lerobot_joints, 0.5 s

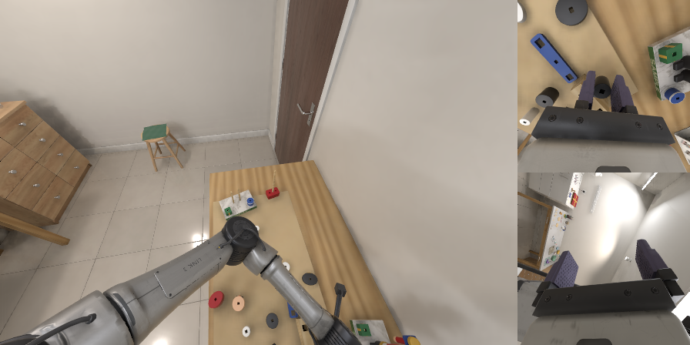R joints 139 7 9 103 143 -54 102, -157 -241 988, -85 49 -20, -41 -35 84, 94. L joints 57 -8 -106 96 -140 86 101, 303 -165 120, 27 -5 -96, -18 -98 1, 28. Torso joints 489. Base. Head 25 51. Camera 229 32 833, 57 27 -78, 43 -90 0
{"right_j1.pos": 138.8, "right_j2.pos": 6.5, "right_j3.pos": 8.8, "right_j4.pos": 102.8, "right_j5.pos": 143.4, "right_j6.pos": -53.6, "right_j7.pos": 102.3, "right_grip.pos": 100, "left_j1.pos": 56.9, "left_j2.pos": -7.5, "left_j3.pos": -106.3, "left_j4.pos": 95.9, "left_j5.pos": -140.0, "left_j6.pos": 86.4, "left_j7.pos": 101.5, "left_grip.pos": 29, "t1.pos": 489.4, "forward.pos": 0.0, "left.pos": 0.0, "turn_left.pos": 0.0, "pan.pos": 25.3, "tilt.pos": 51.1}

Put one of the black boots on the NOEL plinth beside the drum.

{"right_j1.pos": 138.8, "right_j2.pos": 6.5, "right_j3.pos": 8.8, "right_j4.pos": 102.6, "right_j5.pos": 143.4, "right_j6.pos": -53.7, "right_j7.pos": 102.2, "right_grip.pos": 100, "left_j1.pos": 61.5, "left_j2.pos": 4.2, "left_j3.pos": -100.8, "left_j4.pos": 106.1, "left_j5.pos": -136.0, "left_j6.pos": 91.7, "left_j7.pos": 108.8, "left_grip.pos": 24, "t1.pos": 488.7, "forward.pos": 0.1, "left.pos": 0.1, "turn_left.pos": 0.0, "pan.pos": 25.3, "tilt.pos": 51.1}
